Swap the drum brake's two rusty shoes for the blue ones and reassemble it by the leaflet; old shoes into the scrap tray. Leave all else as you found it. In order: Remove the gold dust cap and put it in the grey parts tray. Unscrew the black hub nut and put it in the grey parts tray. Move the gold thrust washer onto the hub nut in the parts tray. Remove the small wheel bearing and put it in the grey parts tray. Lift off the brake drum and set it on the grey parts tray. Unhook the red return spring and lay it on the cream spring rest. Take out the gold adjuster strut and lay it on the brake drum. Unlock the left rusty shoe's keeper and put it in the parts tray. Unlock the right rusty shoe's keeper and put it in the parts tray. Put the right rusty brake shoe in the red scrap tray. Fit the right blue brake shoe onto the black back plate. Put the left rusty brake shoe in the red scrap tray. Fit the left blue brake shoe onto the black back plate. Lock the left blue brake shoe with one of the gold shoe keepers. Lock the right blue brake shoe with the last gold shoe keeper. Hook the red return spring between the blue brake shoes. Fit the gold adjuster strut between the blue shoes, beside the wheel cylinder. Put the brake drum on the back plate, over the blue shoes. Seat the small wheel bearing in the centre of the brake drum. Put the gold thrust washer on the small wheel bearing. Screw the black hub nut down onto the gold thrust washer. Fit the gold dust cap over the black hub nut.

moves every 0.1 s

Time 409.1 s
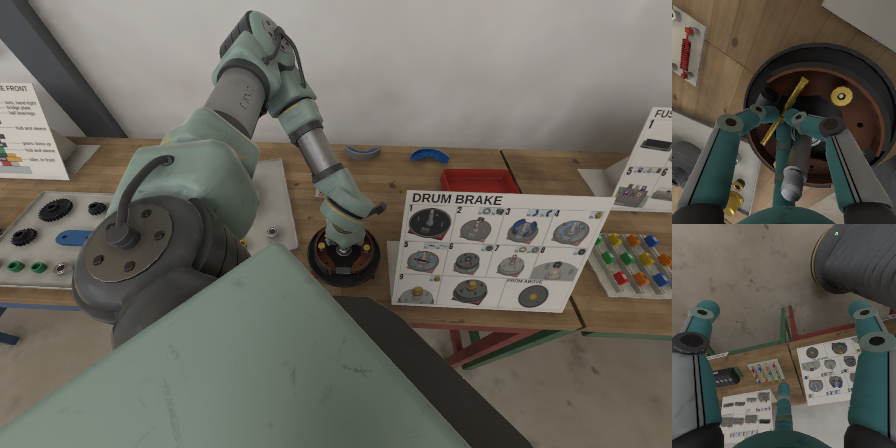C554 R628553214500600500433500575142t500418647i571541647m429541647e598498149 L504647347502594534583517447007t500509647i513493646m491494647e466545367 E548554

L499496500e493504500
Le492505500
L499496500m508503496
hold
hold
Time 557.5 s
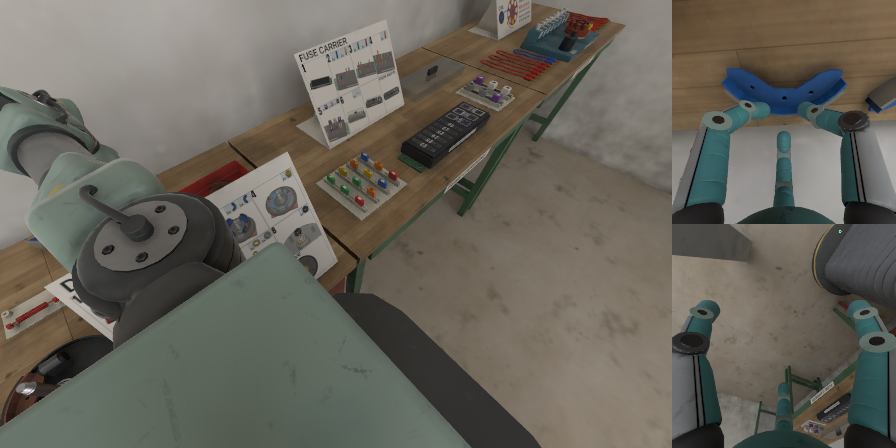C554 R629553214500600500433500575142t500418647i571541647m429541647e600499150 L345640387491599510464507407037t500526647i523486646m477487646e392555331 E548554

hold
hold
L499501499
L498505499
L498509499
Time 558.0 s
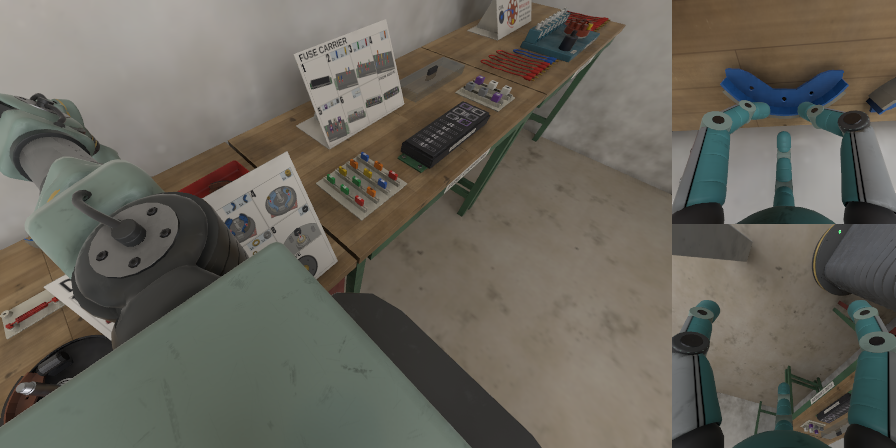C554 R629553214500600500433500575142t500418647i571541647m429541647e600499150 L344641387491599511464507407037t500526647i523486646m477487646e392556330 E548554

L499510498
hold
L500502498
hold
hold
hold
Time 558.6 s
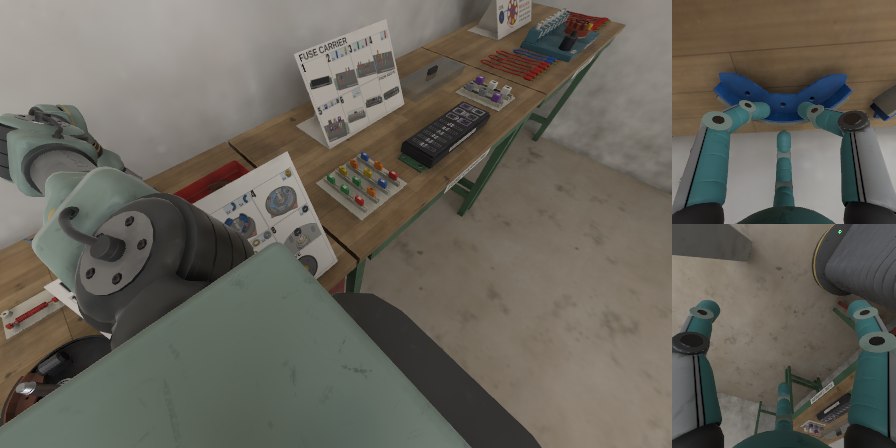C554 R629553214500600500433500575142t500418647i571541647m429541647e600499150 L344643386491599511464507407037t500526647i523486646m477487646e392562329 E548554

hold
L500500499
L500501499
L499502498
hold
L500502498
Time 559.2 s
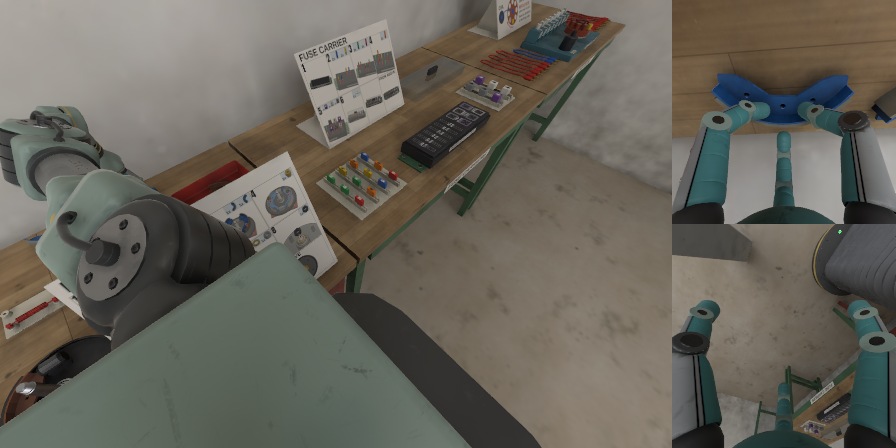C554 R629553214500600500433500575142t500418647i571541647m429541647e600499150 L344644386491599511464507407037t500526647i523486646m477487646e392564329 E548554

L500502498
L500502499
L500502499
L500503499
L500504499
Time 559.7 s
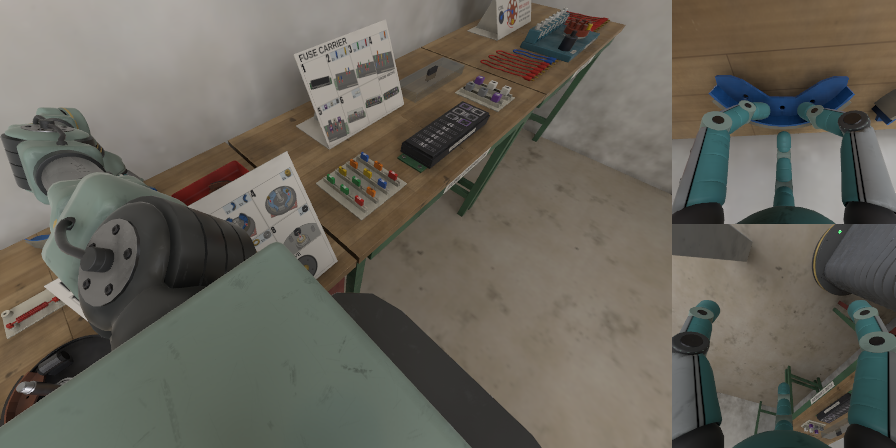C554 R629553214500600500433500575142t500418647i571541647m429541647e599499150 L344645387491599510464506407036t500526646i522486646m477487646e393566330 E548554

L500499500i501501501
Lt500501501
hold
Lt500501501
hold
hold
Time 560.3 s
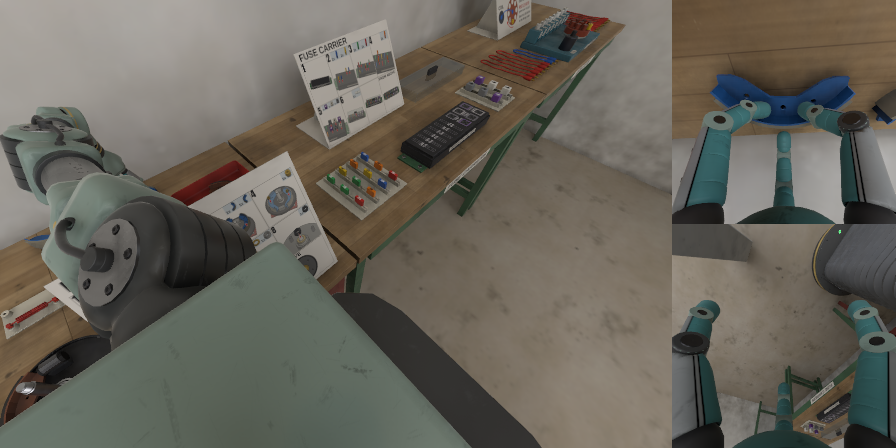C554 R629553214500600500433500575142t500418647i571541647m429541647e599499150 L344645387491599510464507407036t500526647i523487647m477487646e393566329 E548554

Lt500494500i496502500m504502500
hold
L500500499t500494500i495502500m504502500
Lt500494500i501499500m504503500
Lt500495500m504503500
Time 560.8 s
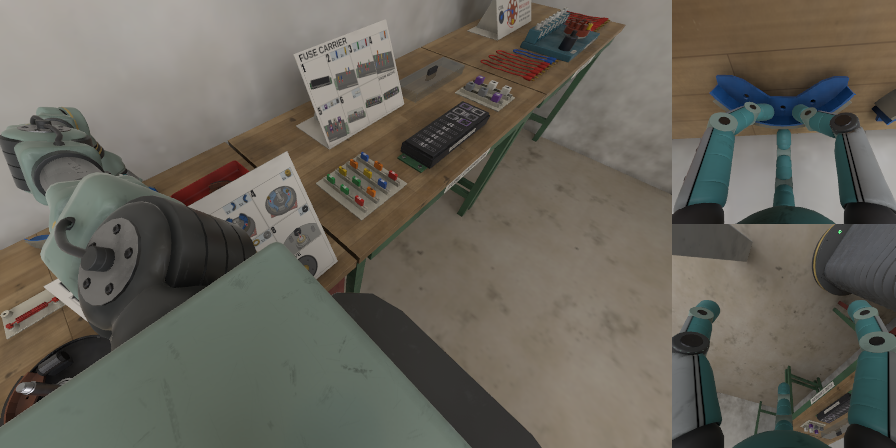C554 R629553214500600500433500575142t500418647i571541647m429541647e599499150 L344645386491599510464506407025t500519647i519489647m482490647e393566329 E548554

Lt500499500m504503500
Lm504502500
Lm504502500
Lt500494497i493504497m507504496
L500498499t500484493i482510491m518510489
Lt500484492i481511490m518510488
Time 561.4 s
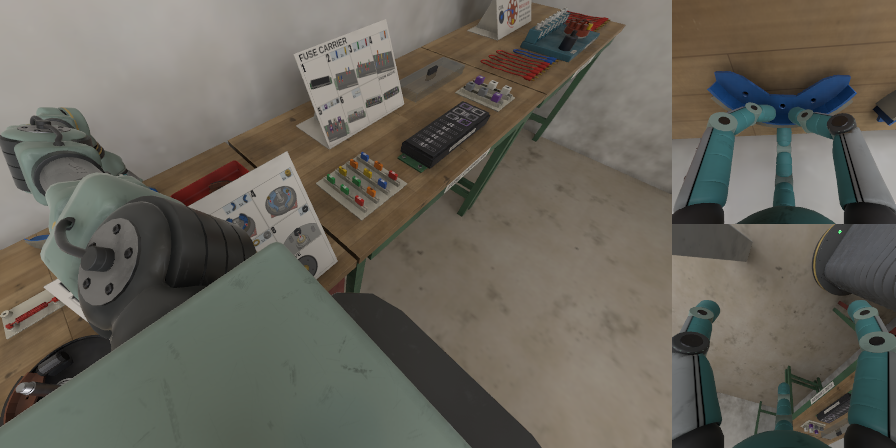C554 R629553214500600500433500575142t500418647i571541647m429541647e600499150 L344645386491599510464507407012t500513645i514492644m488493645e393566329 E548554

Lt500493497i493503497m509506495
Lt500498499i501497501m506506496
Lt500499500i503495503m504506497
Lt500499500i503495503m503505498
Lt500501500i503495503m503505498
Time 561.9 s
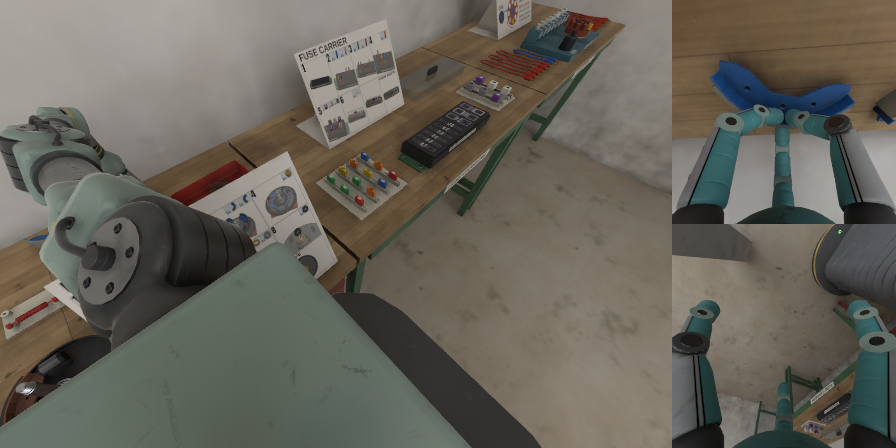C554 R629553214500600500433500575142t500418647i571541647m429541647e600499150 L344645386491599511464507407008t500510644i511496642m489491645e392565329 E548554

Lm502504498
Lt500498500i499498500m504504498
Lt500498500
hold
Li498498500
Lm504503498
Lt500499500m504503499
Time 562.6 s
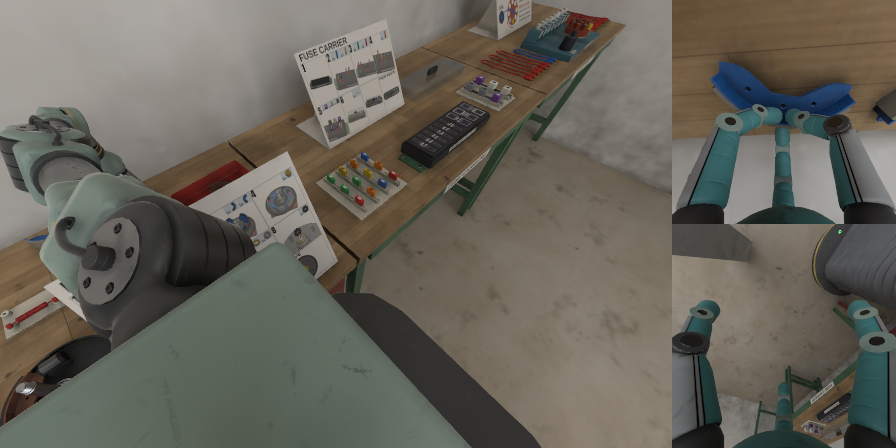C554 R629553214500600500433500575142t500418647i571541647m429541647e600499150 L344645386491599510464507407009t500511645i512496643m488491646e393565329 E548554

L500499499i499498500m503502499
L500500499t501500500
hold
L500501499i500498501
Li499498500m503502499
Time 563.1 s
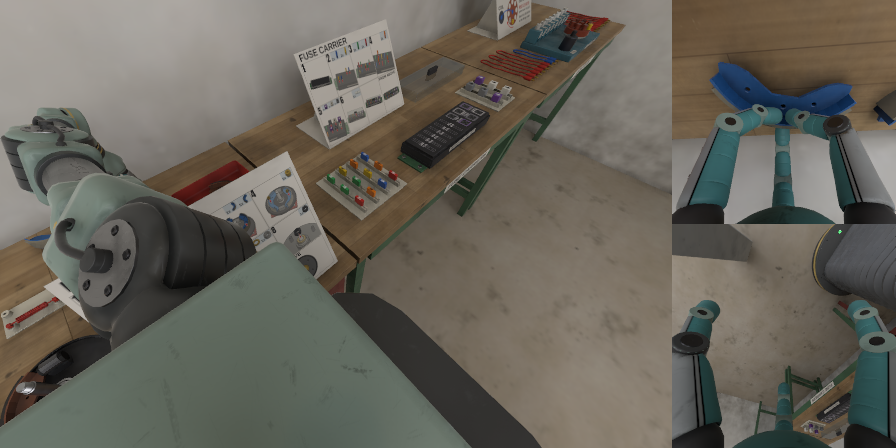C554 R629553214500600500433500575142t500418647i571541647m429541647e600499150 L344645387491599511464507407009t500511645i512495643m488491646e393566329 E548554

L500502499i500498500
Li499499500
Lt500499500i498499500m504502498
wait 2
Lt501492496i490504494m514507492
Lt501483490i479510485m526514482
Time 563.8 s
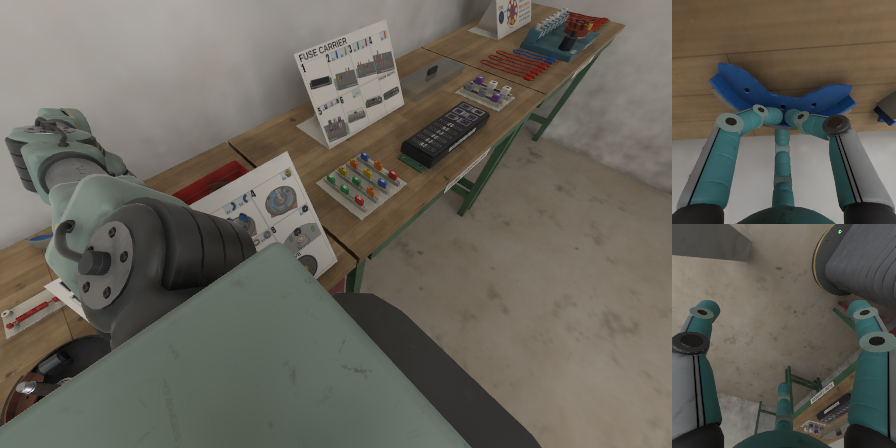C554 R629553214500600500433500575142t500418647i571541647m429541647e600499150 L344645387491599510464507407007t500509645i510496642m489491646e393567330 E548554

Lt501475483i471514475m534520470
Lt501477484i477511481
Li477510481m532522470
L499499498t500477484m530523472
Lm529524472
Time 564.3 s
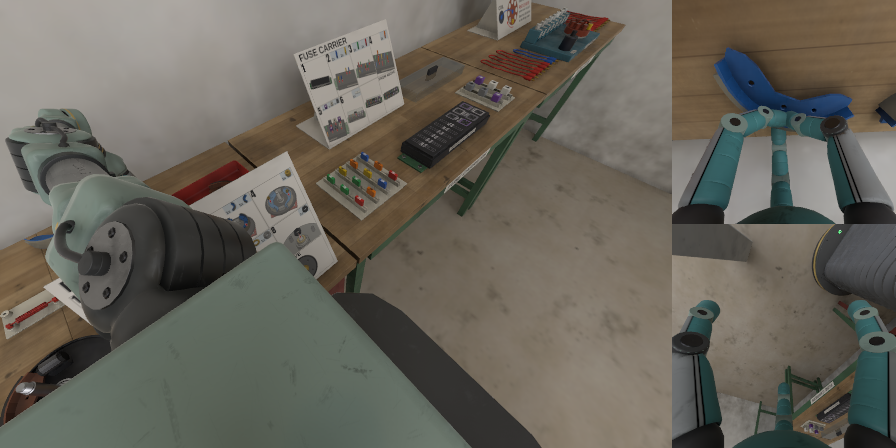C554 R629553214500600500433500575142t500418647i571541647m429541647e600499150 L344646387491599511464507407001t500506643i507500640m494489645e394567330 E548554

Lt500477483i476510481
hold
Li476509481
L500498498e497501495
L500497498m528525471e495500493
L500495498e494499493
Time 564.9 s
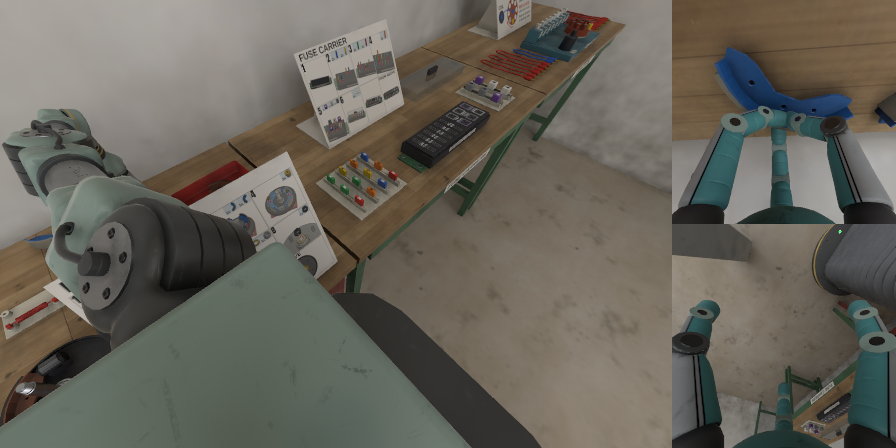C554 R629553214500600500433500575142t500418647i571541647m429541647e600499150 L344646386491599510464507407001t500506643i507500640m494489645e393567328 E548554

L500494498t500482488i480506488m523523479e495498494
L501494498t500485490i484503491m519521483e496497495
L501494498e496497495
L502492497e494496492
L503490496t500484490i485505491m519521483
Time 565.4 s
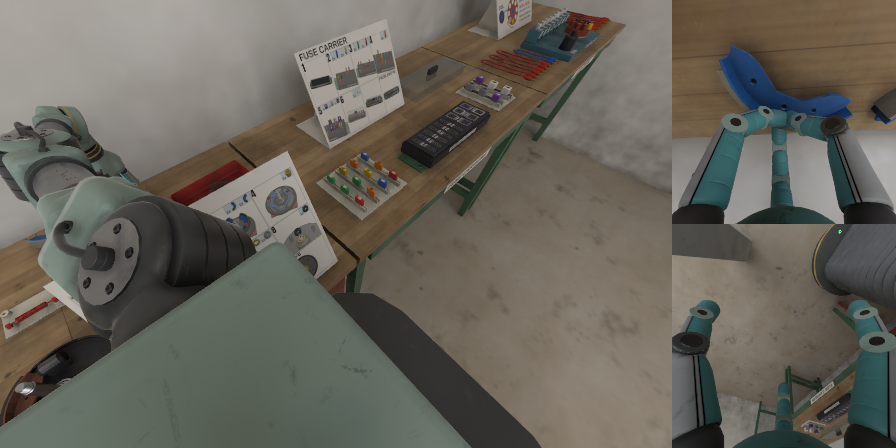C554 R629553214500600500433500575142t500418647i571541647m429541647e600498150 L345644386491599511464507407002t500507644i507500640m493489645e391566326 E548554

L504488495
L504488495
L504487495t500482489i483505489m521522481
L503487495t500480486i480507485m524523477
L502490496t500477483i477509482m527524473
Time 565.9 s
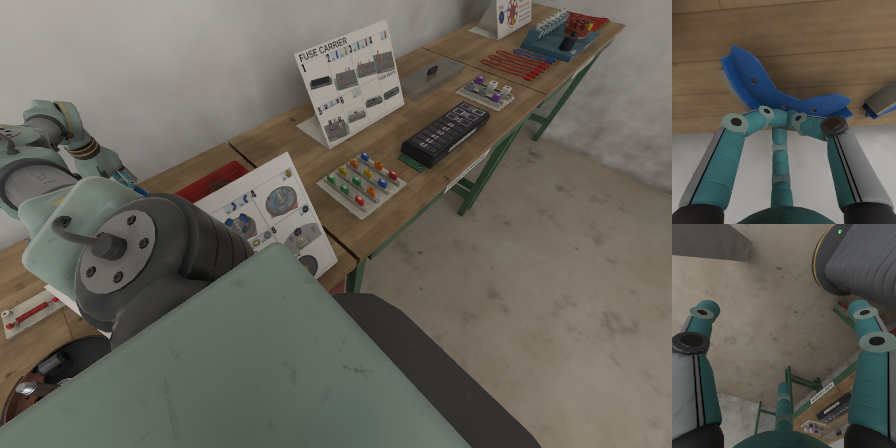C554 R629553214500600500433500575142t500418647i571541647m429541647e600499150 L346640384491599511464507407002t500507644i507501640m493490645e386562320 E548554

Lt500476482i476509480m528525471
hold
Li476509481
hold
Lm527526472
L501497498i476508481
hold
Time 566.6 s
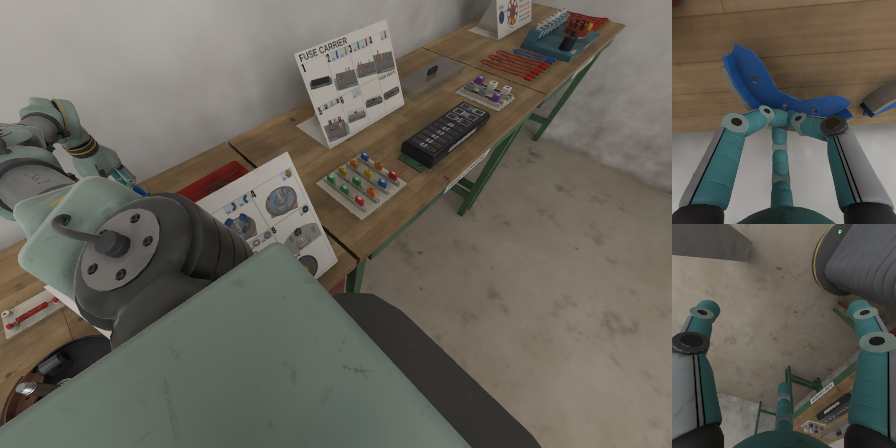C554 R629553214500600500433500575142t500418647i571541647m429541647e600499150 L346639384491599511464507407001t500507644i507501640m494490645e386561319 E548554

hold
hold
R500499498 L500497499m526527472
R500494498e500495500 L500493499e500496501
R500486498e500486500 L500484499e500487501
R500476498e500477501 L500475499e500478500
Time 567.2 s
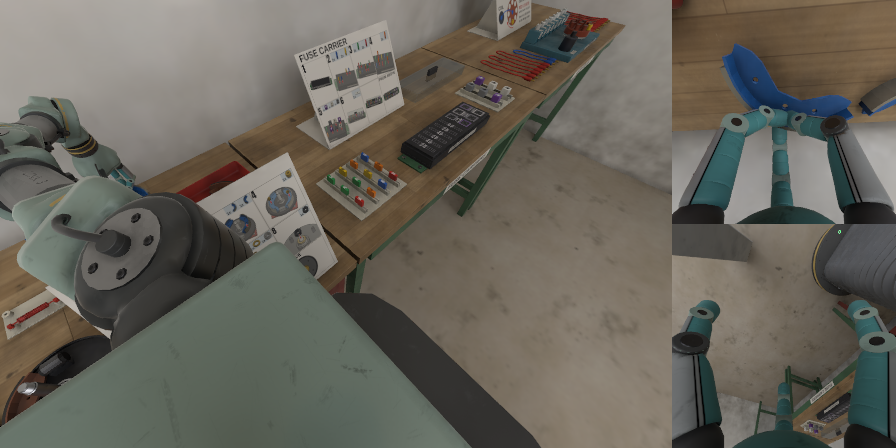C554 R629553214500600500433500575142t500418647i571541647m429541647e600498150 L347638384491599511464507407001t500507644i507501640m494490645e386561319 E548554

R500470498e499471501 L500469498i475507481e499472499
R500469498e499471501 L500468498m526528471e499471499
R500472498e500473501 L500470498e500473500
R500479498e502477500 L500477498e501477502
R500488498e503486499
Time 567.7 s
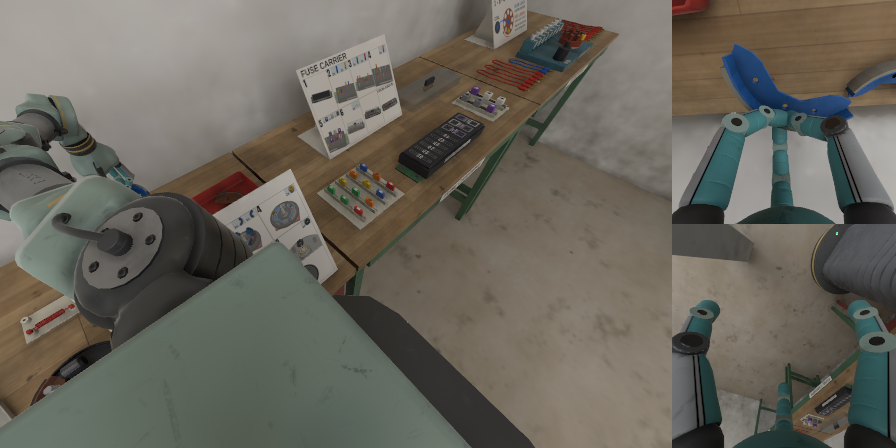C554 R629552214500600500433500575142t500418647i571541647m429541647e599498150 L347637384491599511464507407001t500507644i507501640m494490645e385560319 E548554

Re502494500 L500494499
hold
R500500498
Li475506482
Lm526529471
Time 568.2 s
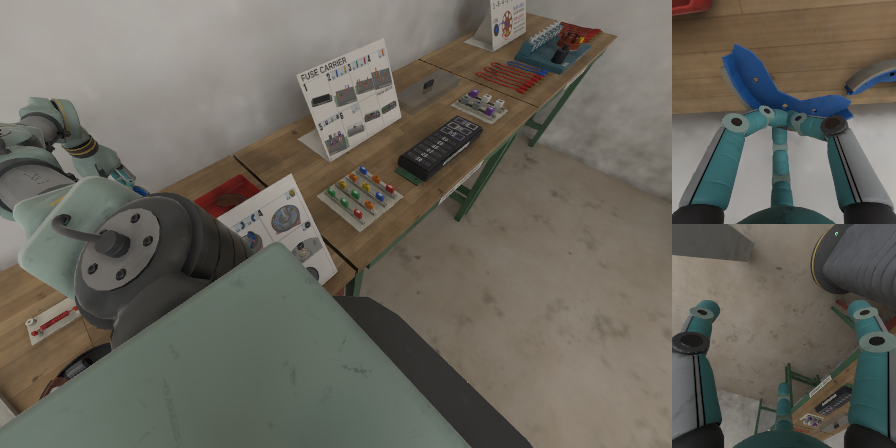C554 R629553214500600500433500575142t500418647i571541647m429541647e600499150 L346638384491599511464507407001t500507644i507501640m494490645e386561319 E548554

L501497498500501500500
L506494494500506500500
L512491490499511499500m526529470
L519486484499515499500i475505482
L525482480499516499500
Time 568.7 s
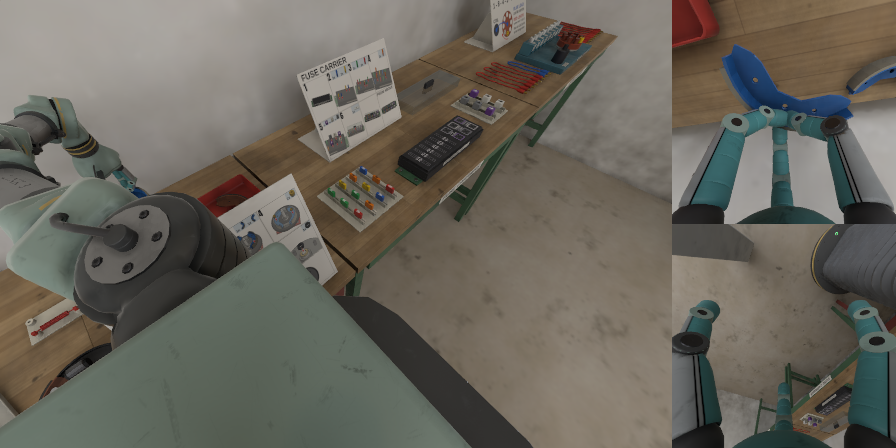C554 R629553214500600500433500575142t500418647i571541647m429541647e600499149 L351636381493599511452506412001t500507644i507501640m493490645e383558314 E548554

L528480477499517499500
L530481476499517499500
L531484475498517499500e490486469
L532486475498517499500i476509481m527527471
L532489474498517499500
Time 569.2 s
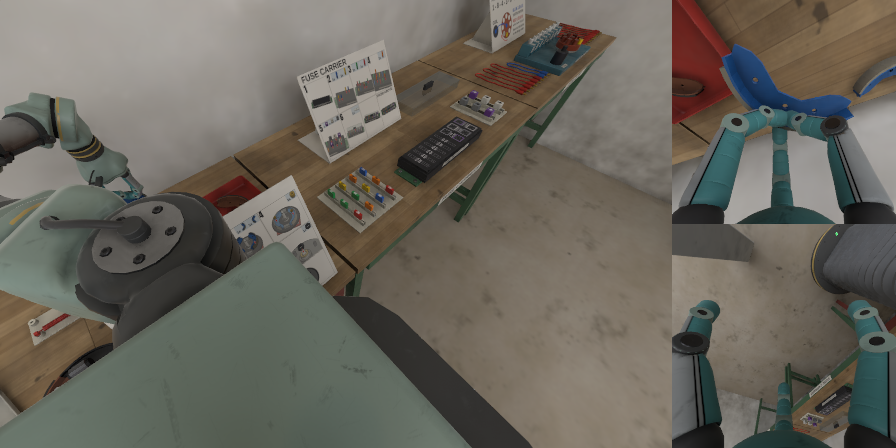C554 R629554214500600500433500574142t500418647i571541647m429541647e600499150 L365631371496599510431505428001t500507644i507501640m494490645e377552300 E548554

L532493472498516499500i477507483m525529471
L531494471498516499500
L531494472498516499500i476509481m526527471
L531495473498517499500
L531497475499517499500i477507483m525529470e498495483
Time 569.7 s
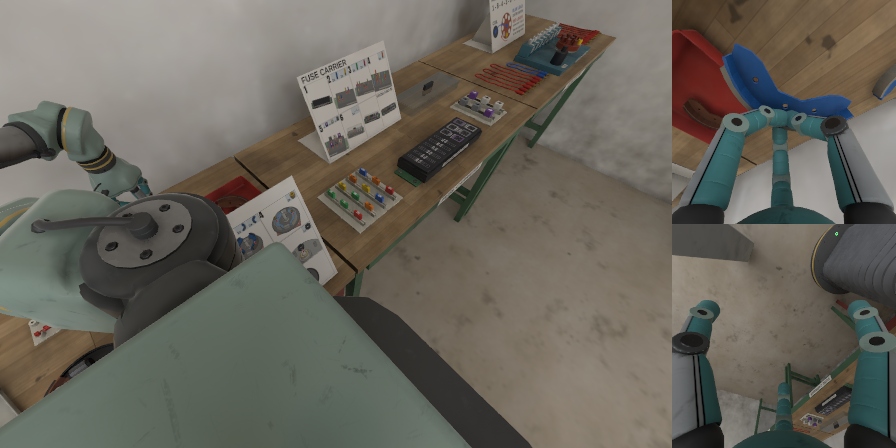C554 R629555214500600500433500575142t500418647i571541647m429541647e600499150 L379629359499600508415503447001t500507644i507501640m494490645e375547289 E548554

L526498479498517499500e499496487
L519498483498515499500i476509481m527527471
L511497490499511499500
hold
L501498498i478506483m525529470
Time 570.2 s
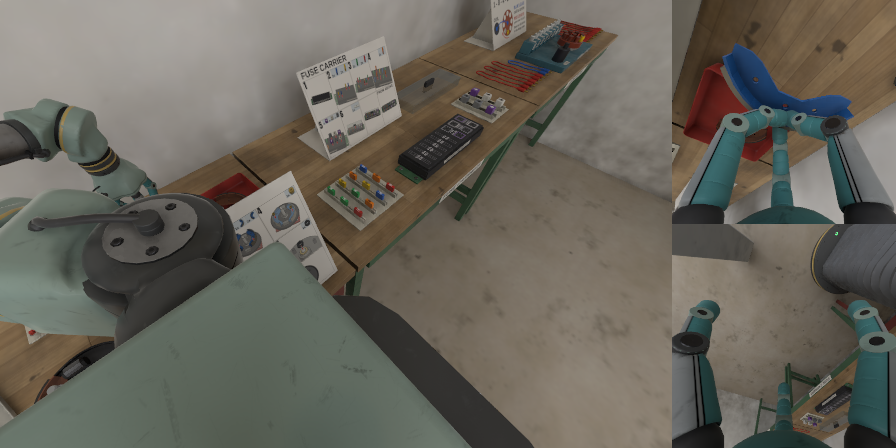C554 R629551214500600500433500575142t500418647i571541647m429541647e599498150 L385626354501600507407504462001t500507644i507501640m494491645e374542285 E548554

hold
Li476508481m527527471
B499500500
Li478506484m525529471 B493498500
B481496500
L498498497500500500500i476509481m527527471 B467493500
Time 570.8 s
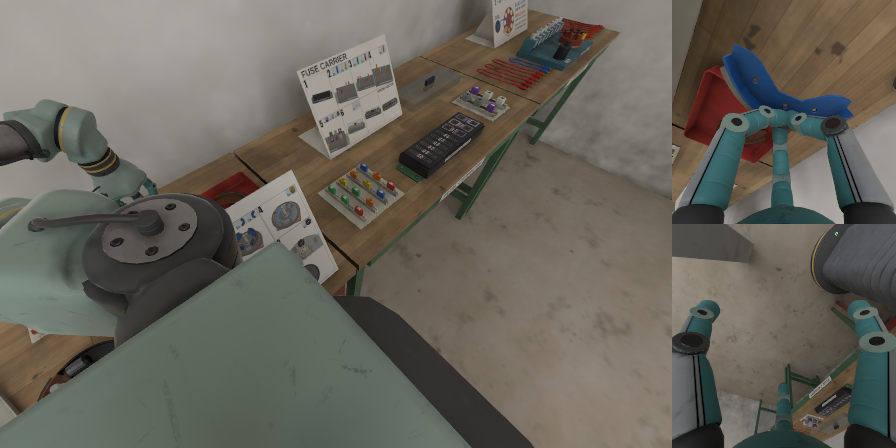C554 R628552213499600499433500575142t500418647i571541647m429541647e597497148 L385626353501600506407503462001t500507644i507501640m493491645e373542282 E548554

B455490500
B446488500
Li478506484m525530471 B440487500
B439486500
Li476508481m527527471 B442487500
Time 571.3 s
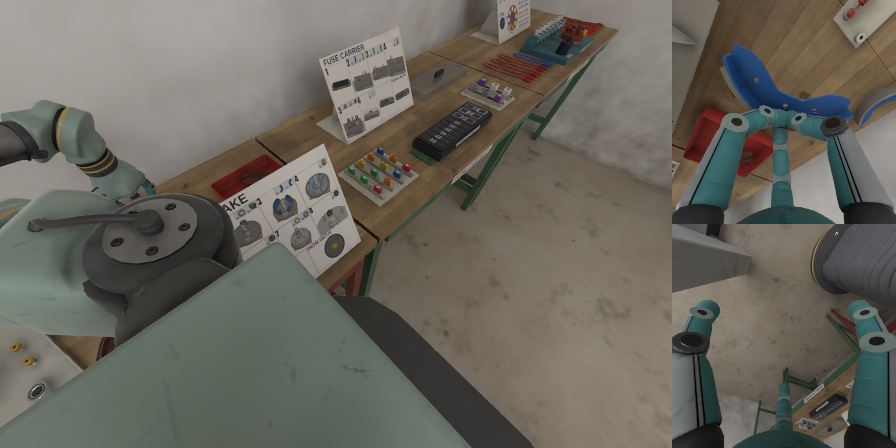C554 R628551214500600501433500575142t500418647i571541647m429541647e600498151 L385626354502600507407504462001t500507644i507501640m493491645e375542286 E548554

B449489500
B458491500
B469493500
B483496500
hold
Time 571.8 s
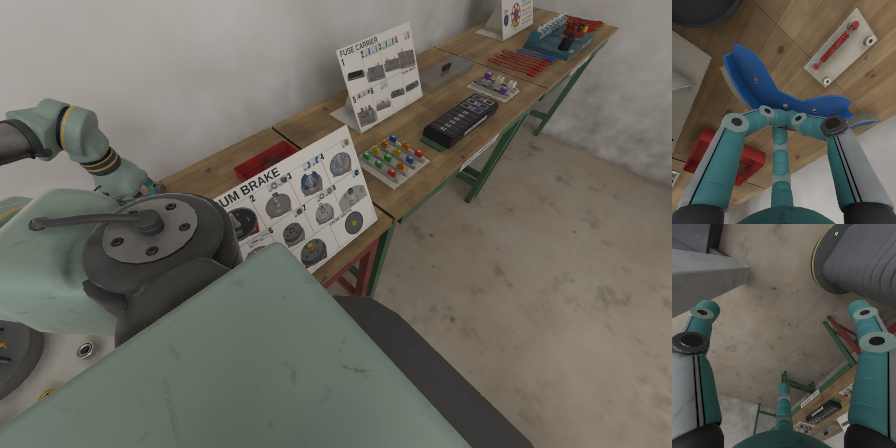C554 R629551214500600501433500575142t500418647i571541647m429541647e601498153 L386626355502600507407504462001t500507644i507501640m494491645e376542288 E548554

L503499503
hold
hold
hold
hold
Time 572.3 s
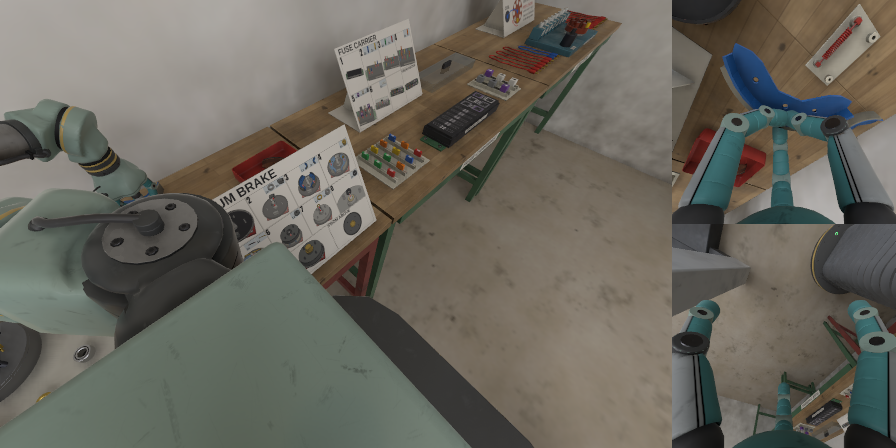C554 R629551214500600500433500575142t500418647i571541647m429541647e598498149 L385626354501600506407503462001t500507644i507501640m494491645e374542284 E548554

hold
hold
hold
hold
hold
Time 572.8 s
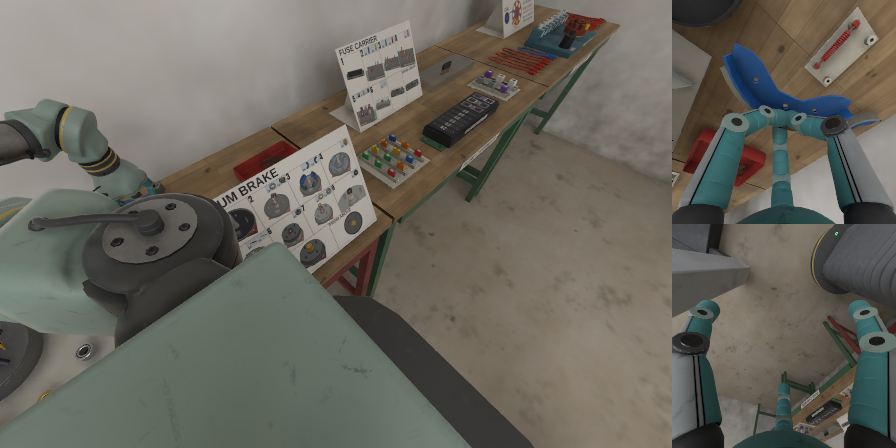C554 R629551214500600500433500575142t500418647i571541647m429541647e599498150 L385626354501600506407504462001t500507644i507501640m494491645e374542285 E548554

hold
L500498499
B500500501
L502498501 B499500502
L504498502500501500500 B499500504
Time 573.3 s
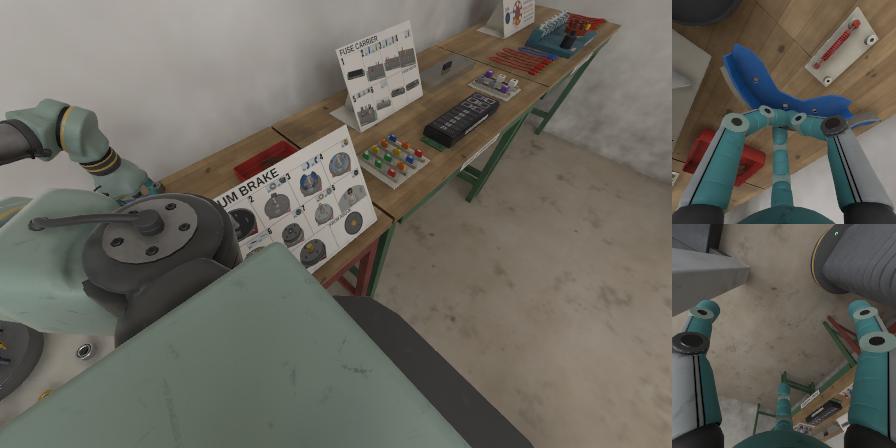C554 R629551214500600500433500575142t500418647i571541647m429541647e599498150 L386626354501600506407504462001t500507644i507501640m494491645e374542286 E548554

L506498503 B500500505
L507498504500502500500 B500500506
L508498506500502500500 B499500507
L509498507500502500500 B499501508
L511498508500502500500 B499501510
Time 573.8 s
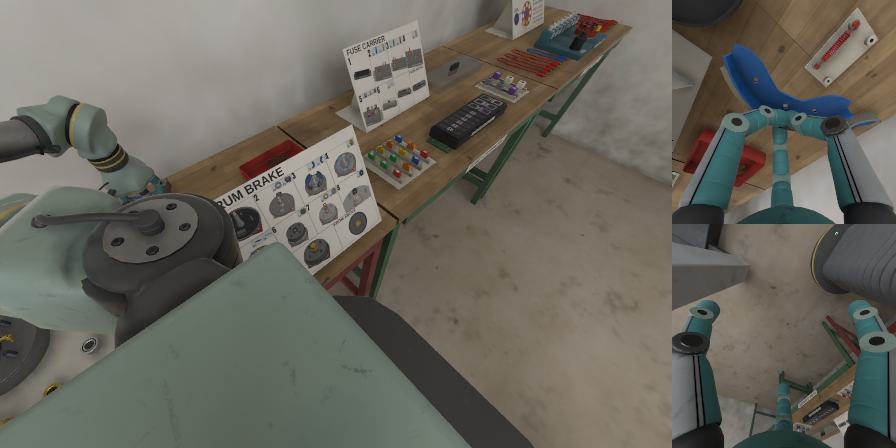C554 R629551214500600500433500575142t500418647i571541647m429541647e599498150 L389626357501600506407503465001t500507644i507501640m494491645e374542289 E548554

L512499509500503500500 B498500511
L514499510500503500500 B498500512
L515498510500503500500 B499501513
L517497511500503500500 B499501514
L518498512500504500500 B498500515
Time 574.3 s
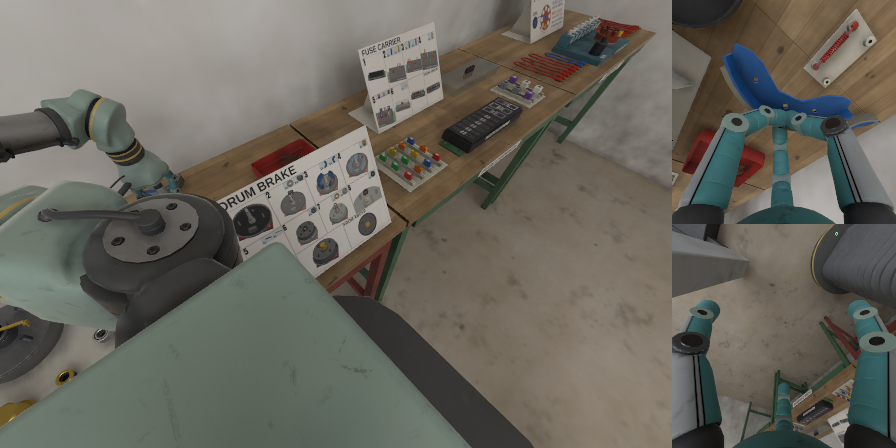C554 R629551214500600500433500575142t500418647i571541647m429541647e599498150 L395626362502600506405503469001t500507644i507501640m494491645e376542295 E548554

L520498513500504500500 B498500516
L521498512501504500500e504505517 B498501517
L522498513501504500500 B498501517
L524498514500504500500 B497501518
L525499514500505500500 B497501519
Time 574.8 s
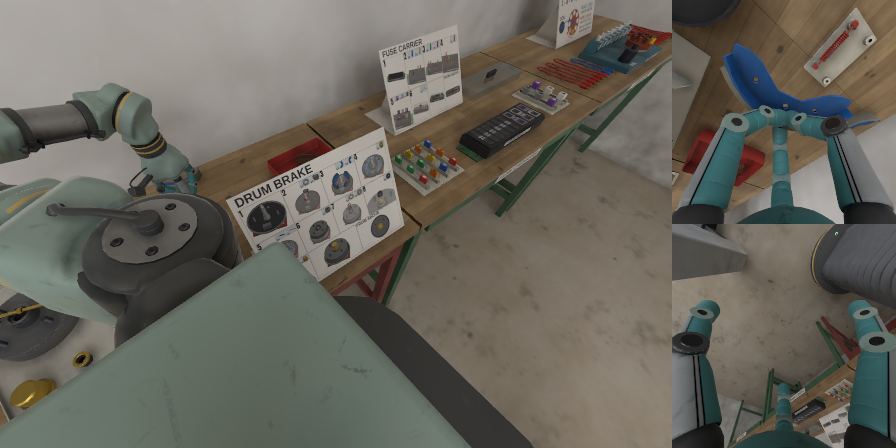C554 R629552214500600500433500575142t500418647i571541647m429541647e599498150 L405626368502600506403503475001t500507644i507501640m494491645e378544303 E548554

L527498514500505500500 B498501521
L528498515500505500500 B498500521
L529498515500505500500 B497500522
L530498515500505500500e511507525 B497501522
L530498514500506499500e511506524 B497501523
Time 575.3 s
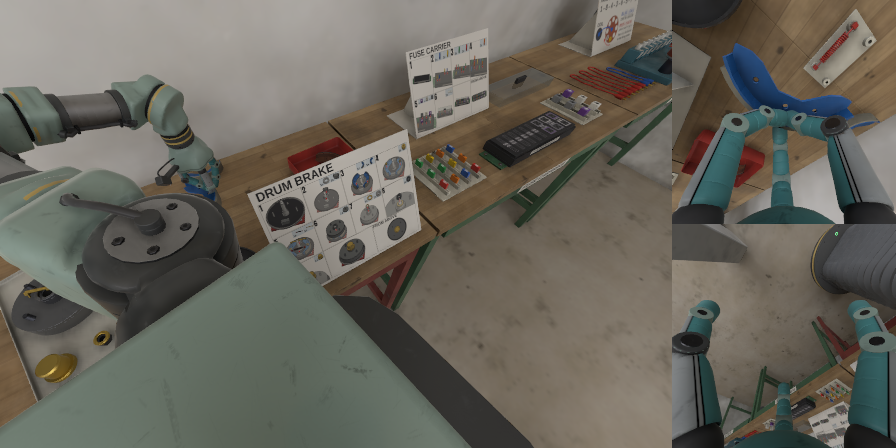C554 R629552214500600500433500575142t500418647i571541647m429541647e599498150 L417626375502600506402503482001t500507644i507501640m494491645e382545314 E548554

L532498515500506499500e513506526 B497501523
L533497515500506500500 B497501524
L534498514501506500500 B497501524
L535498513500506500500 B497501525
L536498512500506500500 B497501525
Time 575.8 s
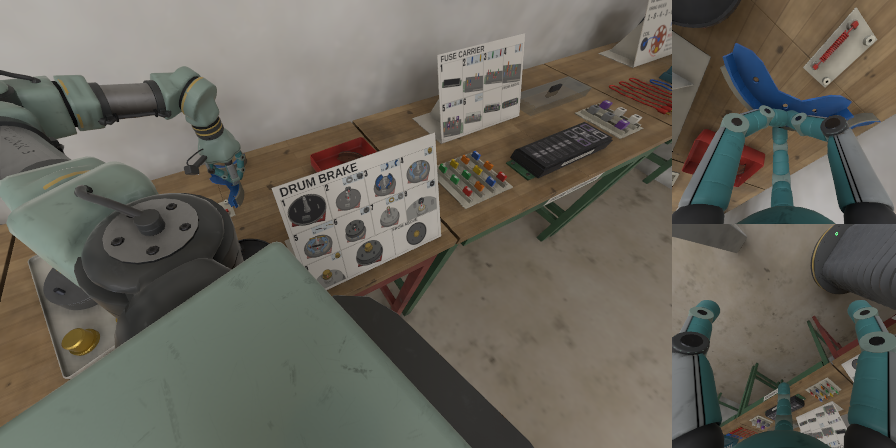C554 R629551214500600500433500575142t500418647i571541647m429541647e599498150 L432626382503600506400504492001t500507644i507501640m494491645e388546325 E548554

L536498512500506500500 B497501525
L536498512500506500500 B497501526
L536497511500506500500 B497501526
L537498511500506500500 B497501526
L538498510501506500500 B497501525
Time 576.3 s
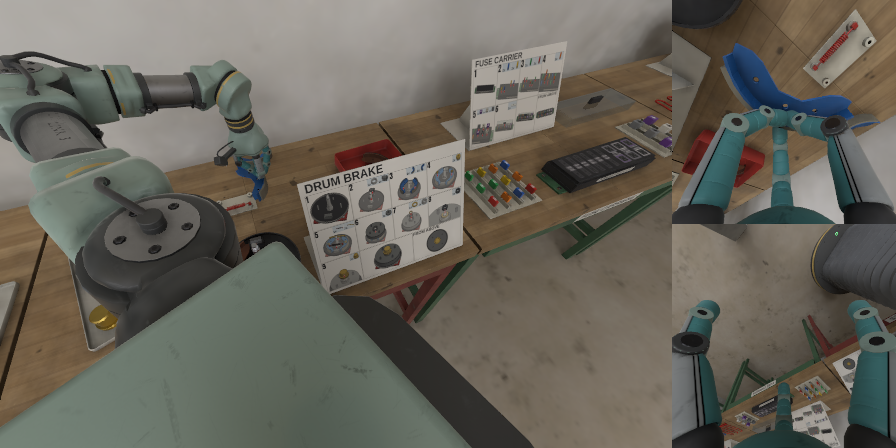C554 R629551214500600500433500575142t500418647i571541647m429541647e599498150 L448626387504600505400503501001t500507644i507501640m494491645e397548337 E548554

L538498509501506500500 B497501525
L538498508500506500500 B497501526
L538497507500506500500 B497500526
L538497507500506500500 B497500525
L538498506500506500500 B497501525
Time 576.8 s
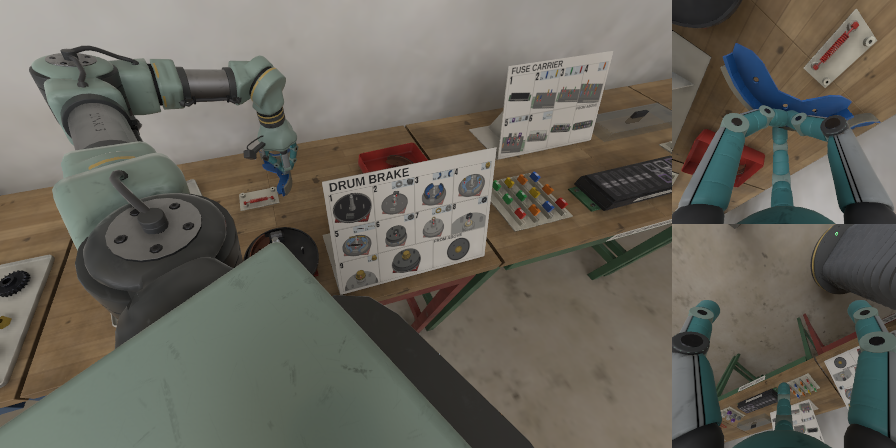C554 R628551214500600500433500575142t500418647i571541647m429541647e599498149 L465626391504600505401503510001t500507644i507501640m494491645e408550347 E548554

L537498505500506500500 B497501525
L536498504500506500500 B497501524
L535498504500506500500 B497501523
L535497503501506499500 B497501523
L535498502501506499500e528501516 B497501523
